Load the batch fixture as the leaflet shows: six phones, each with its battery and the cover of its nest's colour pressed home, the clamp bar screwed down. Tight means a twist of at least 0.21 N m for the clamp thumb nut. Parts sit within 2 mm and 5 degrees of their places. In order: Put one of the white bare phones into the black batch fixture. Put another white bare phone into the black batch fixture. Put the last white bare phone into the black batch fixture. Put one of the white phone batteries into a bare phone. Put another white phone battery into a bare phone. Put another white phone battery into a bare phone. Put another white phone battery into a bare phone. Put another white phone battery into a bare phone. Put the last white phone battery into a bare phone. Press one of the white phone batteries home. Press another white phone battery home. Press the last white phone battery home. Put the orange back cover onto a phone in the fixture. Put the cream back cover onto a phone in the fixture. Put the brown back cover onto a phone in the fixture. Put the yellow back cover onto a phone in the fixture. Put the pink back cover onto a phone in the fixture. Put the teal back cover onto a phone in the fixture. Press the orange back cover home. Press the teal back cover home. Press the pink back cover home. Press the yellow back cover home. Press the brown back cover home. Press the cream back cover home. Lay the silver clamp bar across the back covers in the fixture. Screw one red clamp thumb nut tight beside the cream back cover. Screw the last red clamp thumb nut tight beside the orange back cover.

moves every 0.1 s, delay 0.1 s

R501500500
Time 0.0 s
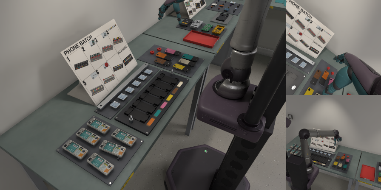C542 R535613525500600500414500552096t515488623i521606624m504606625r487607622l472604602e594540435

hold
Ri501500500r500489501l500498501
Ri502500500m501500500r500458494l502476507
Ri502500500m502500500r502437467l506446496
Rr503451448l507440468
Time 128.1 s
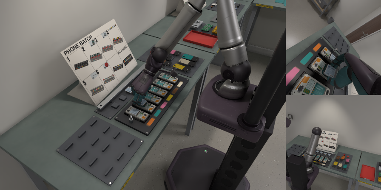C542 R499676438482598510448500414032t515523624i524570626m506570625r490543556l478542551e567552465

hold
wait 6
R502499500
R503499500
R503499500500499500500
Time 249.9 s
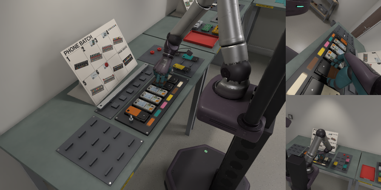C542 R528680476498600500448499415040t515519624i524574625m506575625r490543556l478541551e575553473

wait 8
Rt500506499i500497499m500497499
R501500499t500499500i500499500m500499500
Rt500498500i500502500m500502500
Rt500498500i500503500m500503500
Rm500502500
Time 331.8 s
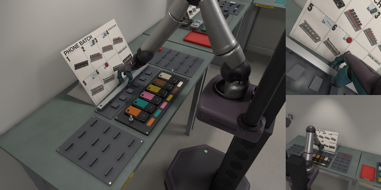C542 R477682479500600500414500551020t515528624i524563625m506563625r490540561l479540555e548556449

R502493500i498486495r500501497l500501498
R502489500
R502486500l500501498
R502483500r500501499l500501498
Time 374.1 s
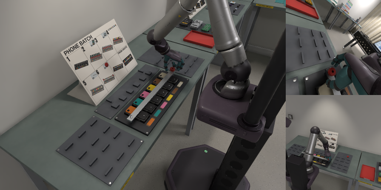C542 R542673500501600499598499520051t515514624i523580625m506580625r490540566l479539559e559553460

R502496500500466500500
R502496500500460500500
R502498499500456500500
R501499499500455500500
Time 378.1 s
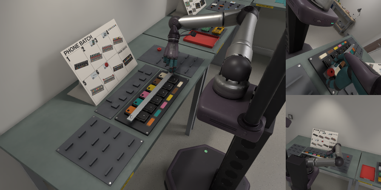C542 R542671500499600500491499400050t515514624i524580625m506580625r490540566l479539559e626604511

R500500499501454500500
R500500499501454500500e460491507
R500499499500454499500e459475500
R501499499500455499500e459467496
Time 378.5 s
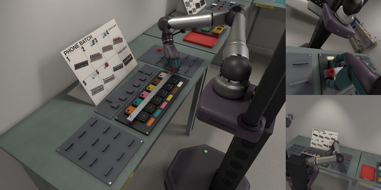C542 R542672500499600499542500409050t515514624i524580625m506580625r490540566l479539559e613605515

R501500499500456499500t500505500i500495500m500495500e462465492
R501501499500460500500
R501501500500466500500t500505500i500495500m500495500
R501501500500474500500t500504499i500499500m500498499
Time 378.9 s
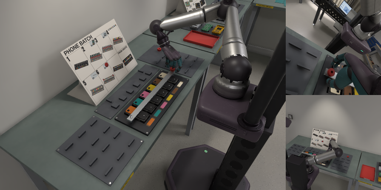C542 R542672500500600499581500441043t515518624i524576625m506576625r490540566l479539559e601595514

R501501500501481500500t500499500m500499500
R500501499501489500500t500504499i500498500m500497499
Rt500499500i500500501m500499500
Rt500503500i500499500m500499500
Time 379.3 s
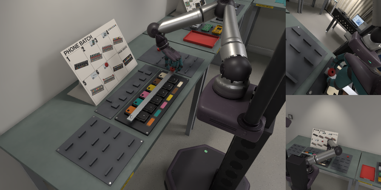C542 R542672501500600499593500463039t515520624i524574625m506573625r490540566l479539559e598594513

R501499499t500499501m500501501
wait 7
R500500498
Rt500506500i500496501m500494500
hold
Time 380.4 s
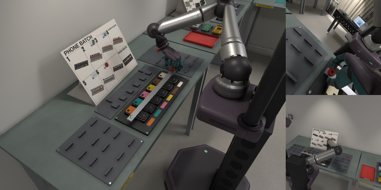C542 R542672500500600499593500464038t515521625i523573625m506573626r490540566l479539559e598594513

Rt500506500i500495500m500494500
Rt500505500i500493500m500494500
Rt500505500i500493500m500494500
Rt500500499i500494500m500494500
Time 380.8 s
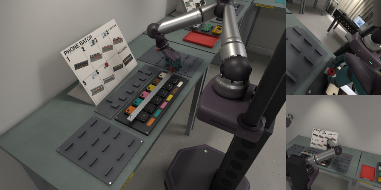C542 R542673500500600499593500464025t515527625i524567626m506566626r490540566l479539559e597594513

Rt500506499i500496499m500497499
Rt502519494i499491497m500492496r500501498l500501498
Rt503530489i498487495m500488493r500500497l501500497
Rt503532487i497485494m499486493r500500497l501500497
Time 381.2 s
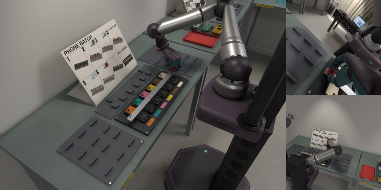C542 R542673500500600499593500464020t515528624i524563626m506563625r490540564l479539558e598594513

Rt503532487i497484494m499485493r500500497l501500497
Rr500500497
Rr500500497l500500498
Rr500501497l500500498
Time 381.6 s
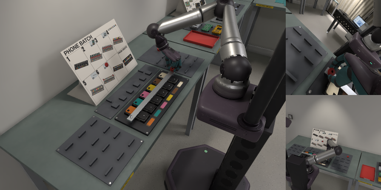C542 R542673500500600499593500464019t515529624i524563625m506563625r490540561l479539555e597594513

hold
R501499499500504500500r500501498l500501498
R501500499500508500500
R501500499500514500500
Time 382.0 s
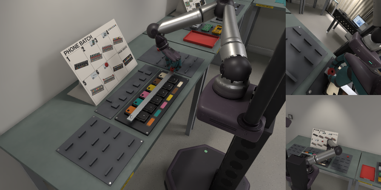C542 R542673500500600499593500462019t515529624i524563625m506563625r490541558l479540552e598594513

R501500499500519500500r500501499l500501499
R501500499500525500500
R501500499500529500500
R501500499500532500500r499501499l500501499e517502500
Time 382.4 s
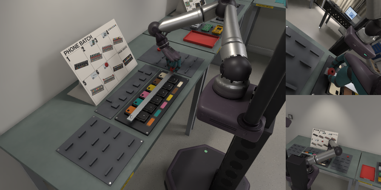C542 R542673500500600500582500443019t514529624i524563625m506563625r490542557l478541551e599594513

R501499499500532500500
R501499499500533500500
R501499499500533500500
R501500499500533501500
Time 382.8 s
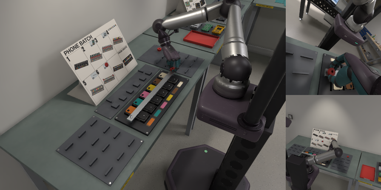C542 R542673500500600500556500417018t514529624i524563625m506563625r490542556l478542551e605594513

R501500499500533501500
R501500499500532501500
R501500499500532500500e526498493
R501499499500532500500t505531487r500501500
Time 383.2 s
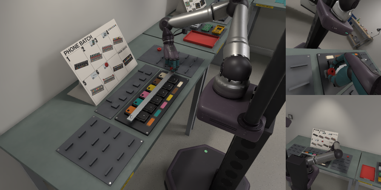C542 R542673500500600500523500403018t514529624i524563625m506563625r490542556l478542551e612592511

R500499499500533500500
R500499498500533500500
R501499498500533501500
R501499498500532501500
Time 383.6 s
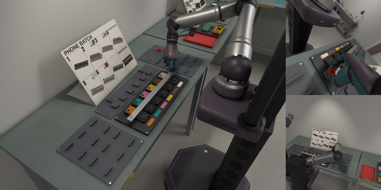C542 R542673500500600500486500401018t514529624i524563625m506563625r490543556l478542551e620590508

R501499498500532501500
R500499498500532500500
R500499498500532500500
R500499498500532500500
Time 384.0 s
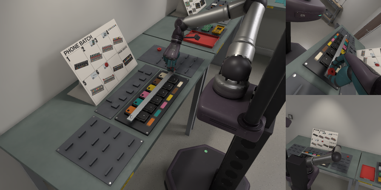C542 R542673500500600500451500413018t514529624i524563625m506563625r490543556l478542551e628586503

R501499498500533501500
R500499498500533501500
R500499498501533500500
R500499498501532500500
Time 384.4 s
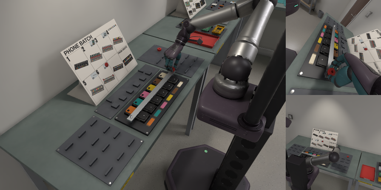C542 R542673501499600500423499436018t514529624i524563625m506563625r490543556l478542551e634581496

R500499498501532500500
R500499498500532500500
R500499498500532500500t506531487
R500499498500532500500
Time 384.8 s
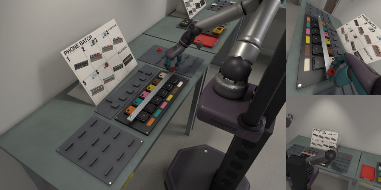C542 R542673500500600500405500468018t514529624i524563625m506563625r490543556l478542551e636572488

R500500498501532500500
R500500498501532500500
R500499498501533500500
R500499498500533500500
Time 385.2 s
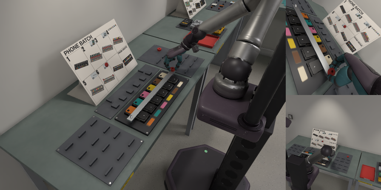C542 R542673501500600500400500504018t515529624i524563625m506562625r490543556l478542551e631563480

R500499498500532500500
R500499498500532500500
R499499498501532500500
R499499498501532500500
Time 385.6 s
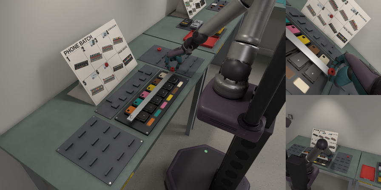C542 R542673500500600500409500540018t515530624i524563625m506563625r490543556l478542551e620553471

R499499498501532500500
R499499498500532500500
R499499498500532500500
R499499499501532500500e456492472
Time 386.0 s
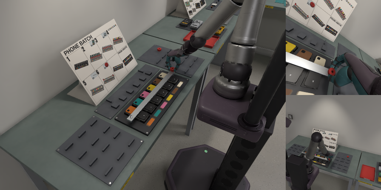C542 R542673500500600500429500571018t515530624i524563625m506563625r490543556l478542551e603545462

R499499499501532499500
R499500499501532499500
R499500499500532499500
R499500499500532499500
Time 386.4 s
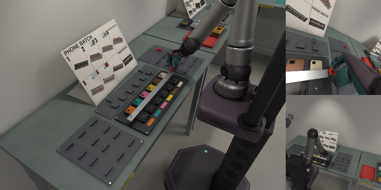C542 R542673500500600501459499591018t515529624i524563625m506562625r490543556l478542551e590543454

R499500499500532499500
R499500498500532499500
R499500499500532500500
R499500499500532500500t503531488i497483494m500486494
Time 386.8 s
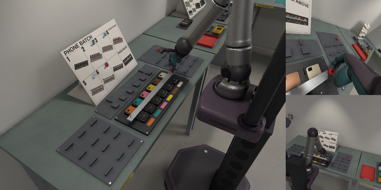C542 R542673500500600501495499600018t516530624i524563625m506562625r490543556l478542551e584543454

R499500498499532500500e486507516
R499500498499532500500
R499500499499532500500
R499500499500532500500
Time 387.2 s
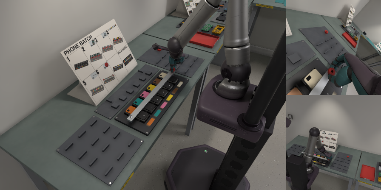C542 R542673500500600500531500595018t515530624i523564625m506563625r490543556l478542551e580545458

R499500499500532499500
R500500499500532500500
R500500499499532500500
R500500500499532500500e490511518
